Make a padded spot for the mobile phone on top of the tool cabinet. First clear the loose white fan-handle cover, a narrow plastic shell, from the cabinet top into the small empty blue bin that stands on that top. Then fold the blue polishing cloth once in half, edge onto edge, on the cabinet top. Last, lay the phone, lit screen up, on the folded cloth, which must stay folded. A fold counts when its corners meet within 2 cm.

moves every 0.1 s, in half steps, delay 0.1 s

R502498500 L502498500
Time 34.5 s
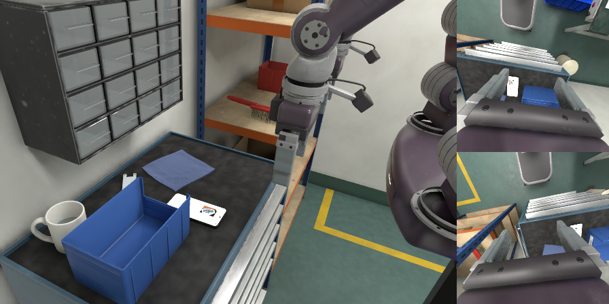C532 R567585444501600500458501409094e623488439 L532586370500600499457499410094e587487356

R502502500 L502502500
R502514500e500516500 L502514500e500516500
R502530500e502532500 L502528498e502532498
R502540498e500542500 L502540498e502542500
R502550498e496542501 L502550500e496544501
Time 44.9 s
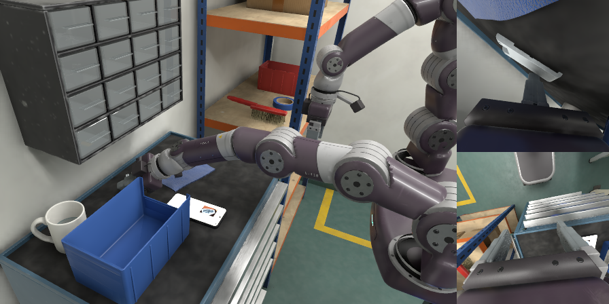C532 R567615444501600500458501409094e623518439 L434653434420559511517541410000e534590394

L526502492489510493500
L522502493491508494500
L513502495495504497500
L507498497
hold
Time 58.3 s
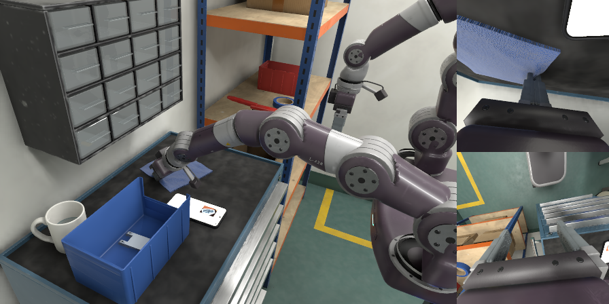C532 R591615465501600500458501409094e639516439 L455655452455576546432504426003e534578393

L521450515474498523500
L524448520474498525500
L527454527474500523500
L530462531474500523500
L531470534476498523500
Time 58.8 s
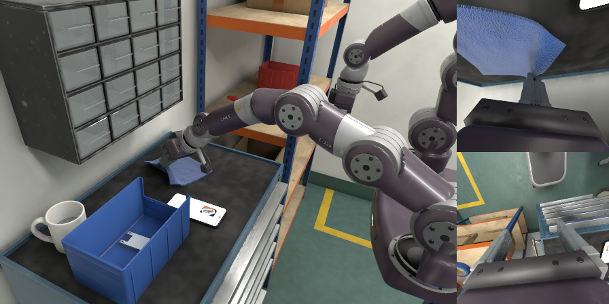C532 R591615465501600500458501409094e639516439 L461645457441575530434477429003e543569400

L533472536479498522500
L532476532482498518500
L526482522484500515500
L514490511
L505496503497500503500
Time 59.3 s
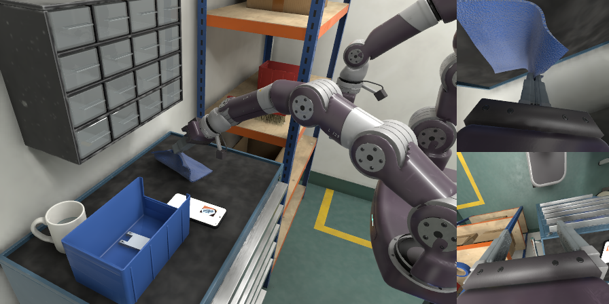C532 R591615465501600500458500409094e639516439 L468639465428568517441453435003e551569409

L502498498
hold
hold
hold
hold
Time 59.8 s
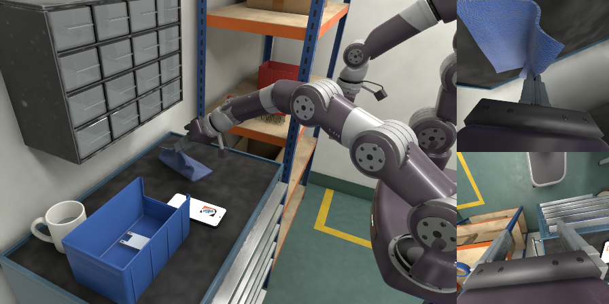C532 R590615465501600500458500409094e639516439 L469638466427567516441451436003e552569409

hold
hold
hold
hold
hold
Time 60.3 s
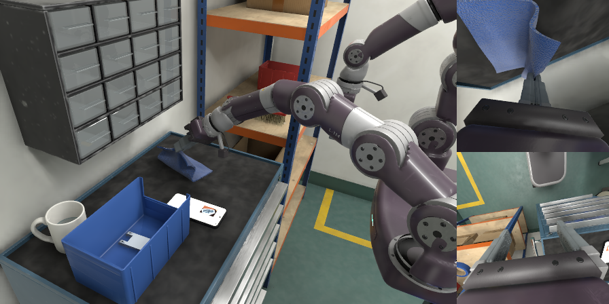C532 R590615465501600500458500409094e639516439 L469638466427567516441451436003e552569409

hold
hold
L512510509492500508500
L527524518482500515500
L530528523482500518500
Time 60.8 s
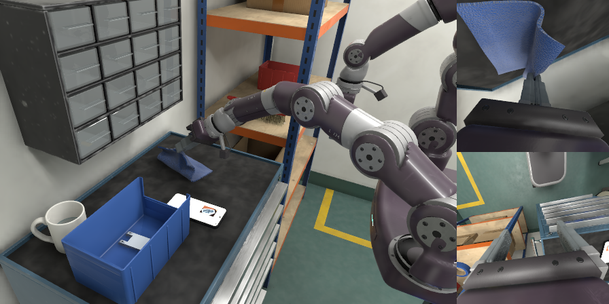C532 R590615465501600500458501409094e639516439 L471640468425565513443447438003e553571411

L530526523484502517500
L526526520487502513500
L523526517492500508500
L519528515
L517526514500500502514
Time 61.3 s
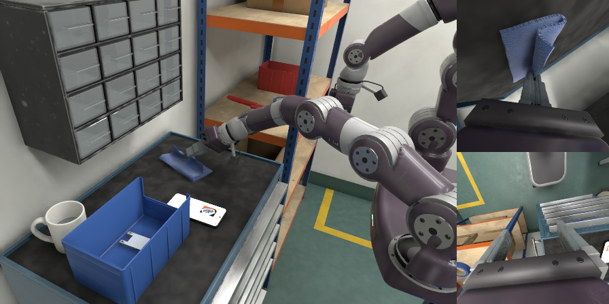C532 R591615465501600500458500409094e639516439 L477648474418557506449433445003e558582418

L511516507
hold
hold
hold
L500498498
hold
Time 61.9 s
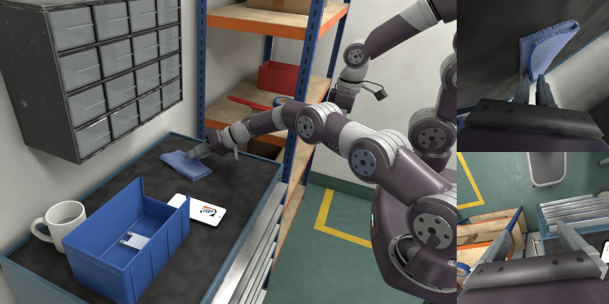C532 R591615465501600500458500409094e639516439 L479651476418557506450433446017e560586420

hold
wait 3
L499496496
hold
L501498496
hold
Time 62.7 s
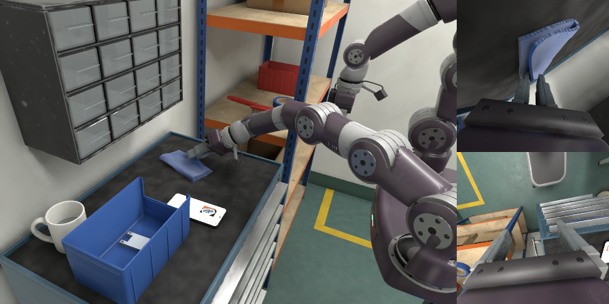C532 R591615465501600500458500409094e639516439 L479651475418557506450433445017e559586419

hold
L519480496
L535466489500500498508
L533464471507496495500
L526474448512492490518
L512486429518488484500
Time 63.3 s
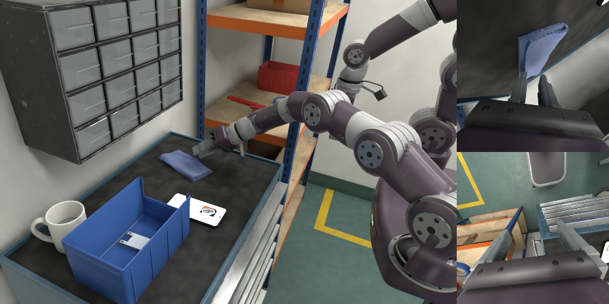C532 R591615465501600500458500409094e639516439 L484646473419558507449435444025e562576418

L500496418523484481512
L497502413525484481500
L497502413525484481512
L497502413523484481500
L499502414523484479511
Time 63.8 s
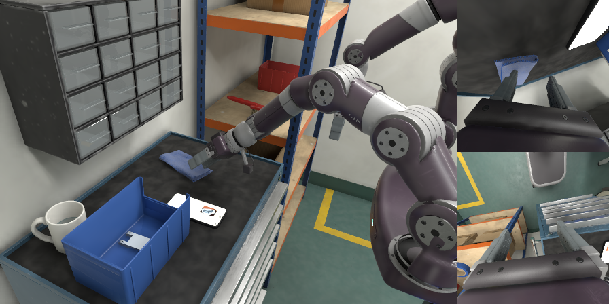C532 R590615465501600500458500409094e639516439 L485645452428568511448457426061e559559405

L499502412525484479500
L497502413525484481512
L499502414525484481500
L500502416523484481508
L500500428520488484500
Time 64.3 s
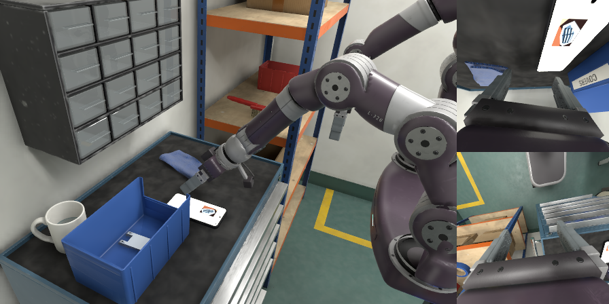C532 R590615465501600500458500409094e639516439 L485646430439577518455485412084e557550389

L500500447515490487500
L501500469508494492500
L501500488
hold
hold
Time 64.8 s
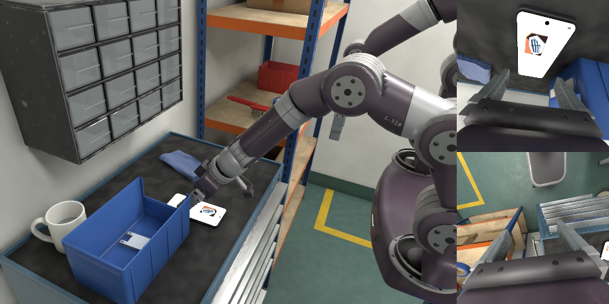C532 R590615465501600500458500409094e639516439 L484646418446581523461500408092e556548380

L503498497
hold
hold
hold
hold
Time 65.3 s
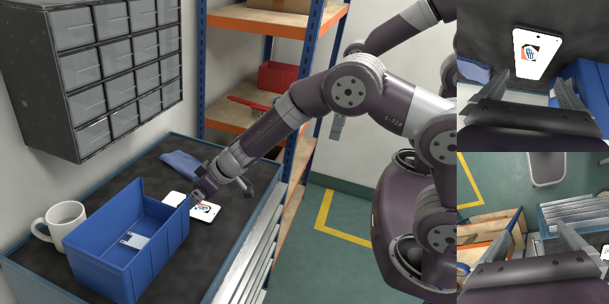C532 R590615465501600500458501409094e639516439 L484646418446581523461500408092e556548380

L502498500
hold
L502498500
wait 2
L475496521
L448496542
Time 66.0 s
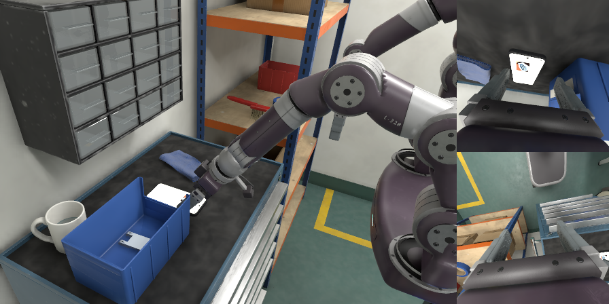C532 R590615465501600500458501409094e639516439 L484646418446581523461500408092e556548380

L442500547
L450500540500502500500
L467498528
L485494513502502500500
L495492505
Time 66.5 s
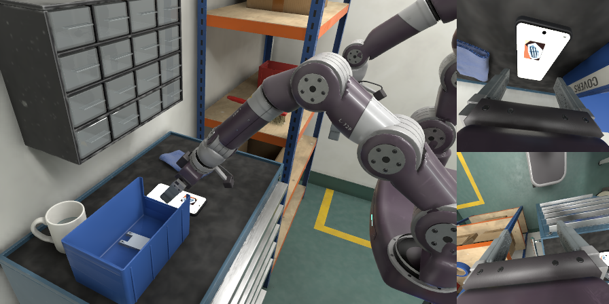C532 R590615465501600500458501409094e639516439 L472647428446581523460499408092e545551388

hold
hold
hold
hold
L496514501
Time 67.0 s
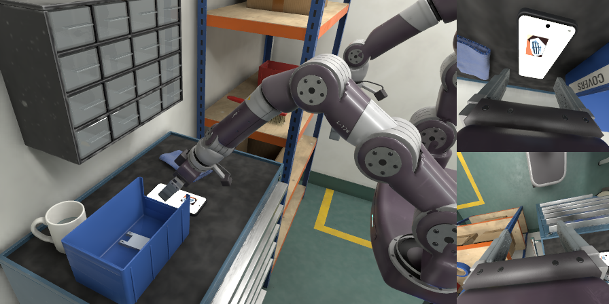C532 R590615465501600500458501409094e639516439 L471646429446581524460500408092e545551388

L489532502
L487538503
L487534505
L493520503
hold
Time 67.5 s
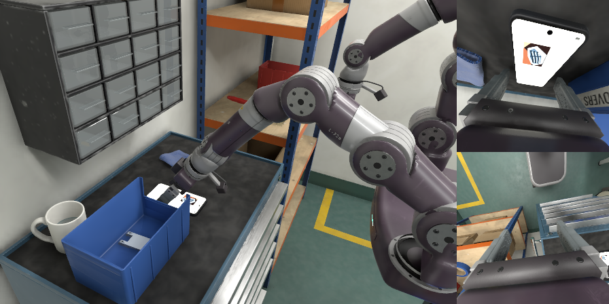C532 R590615465501600500458501409094e639516439 L468654430447581524460500408092e541558390

hold
L502498498500500500474
hold
hold
hold
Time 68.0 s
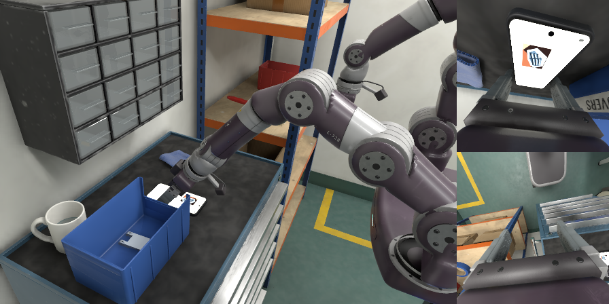C532 R591615465501600500458501409094e639516439 L468655430446581524460500408076e541559390

hold
hold
L512468501500502500500
L522442511500504500500
L520448548500512500500
L513474587500520500500
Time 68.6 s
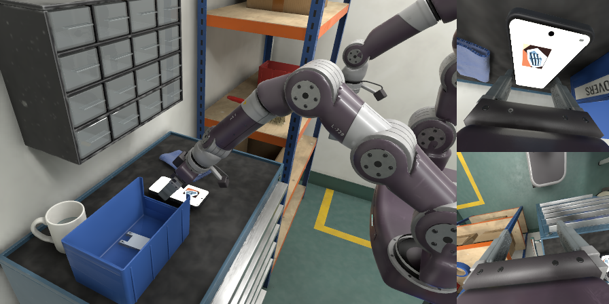C532 R590615465501600500458501409094e639516439 L470648432447581525458500409076e543554389

L506488610500524500500
L503492613502524500500
L506492612502524500500
L505490608502524500500
L504490591502522500500
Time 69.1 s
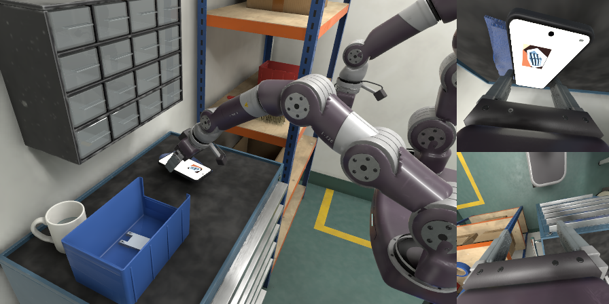C532 R590615465501600500458501409094e639516439 L471646462454582534440499420076e545564400

L503492570504518501500
L501494539
L501494515502504502500
hold
hold
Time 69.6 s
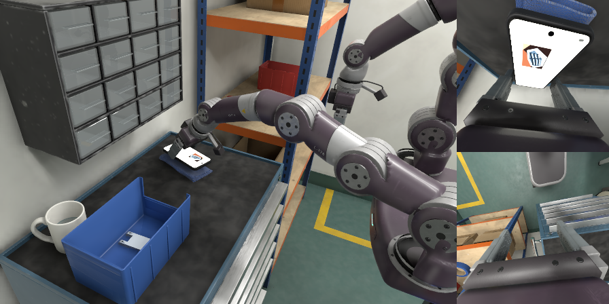C532 R590615465501600500458500409094e639516439 L471645475457581540431500427076e544577406

hold
L500496498
L502502498
L502512498
L503518497
L501520496
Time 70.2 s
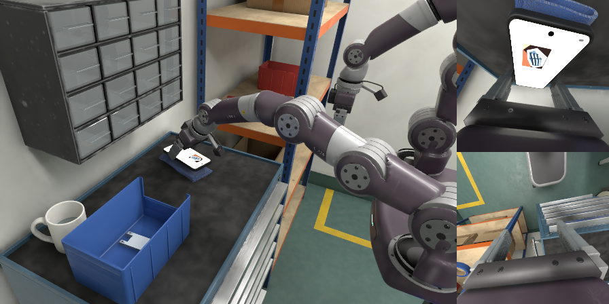C532 R590615465501600500458500409094e639516439 L471647475457581540431500427076e544578406

L500520498
L502520498
L502516498500498500515
hold
L503502497500500500500
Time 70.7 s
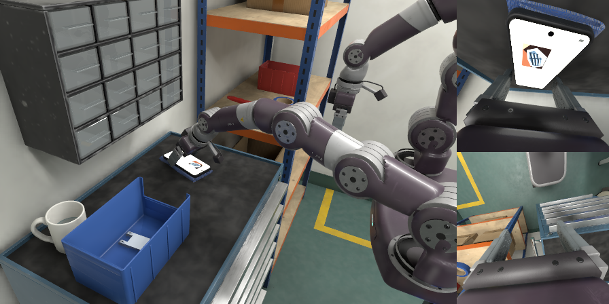C532 R590615465501600500458500409094e639516439 L471653475457581540432500427092e543582407

hold
hold
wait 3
L501496496
hold
hold
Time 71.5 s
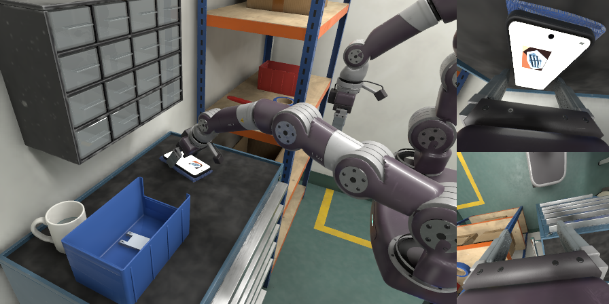C532 R590615465501600500458500409094e639516439 L471653475457581540432500427091e543582407

hold
L510470490
L518444482
L531432470
L542432460
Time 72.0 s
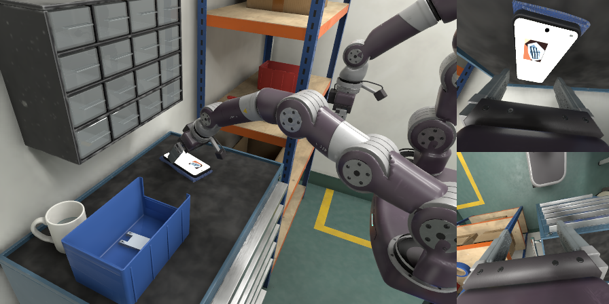C532 R590615465501600500458500409094e639516439 L473646472457581540432500427091e545574405

L552434450
L555440447
L550448452
L539460462
L524476477
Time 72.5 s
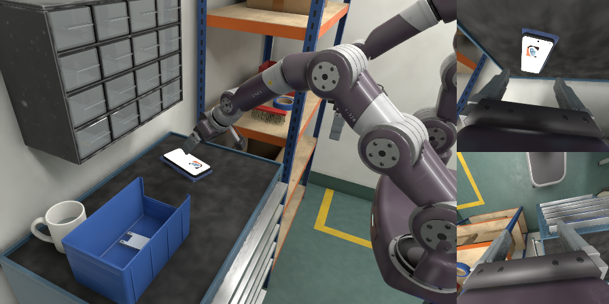C532 R591615465501600500458500409094e639516439 L486630460456580541432500427091e554548397

L510490490
hold
hold
hold
L503496497
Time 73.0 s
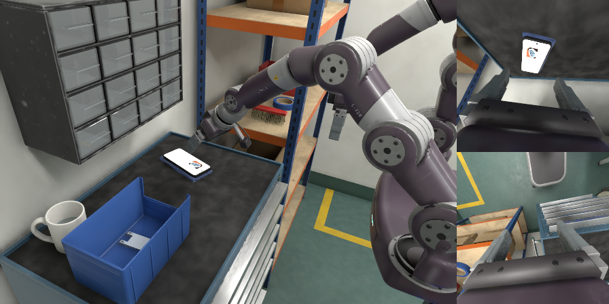C532 R590615465501600500458500409094e639516439 L488628459457581540432500427091e556544394

hold
hold
hold
hold
hold
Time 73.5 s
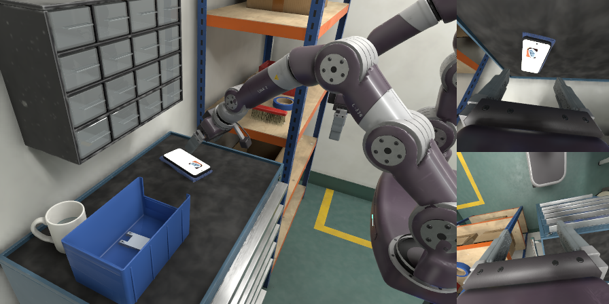C532 R590615465501600500458500409094e639516439 L488628458457581540432500427091e556544394

hold
hold
hold
hold
hold
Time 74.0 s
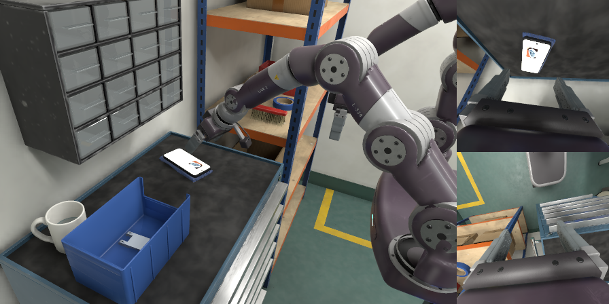C532 R590615465501600500458500409094e639516439 L488628458457581540432500427091e556544394

done
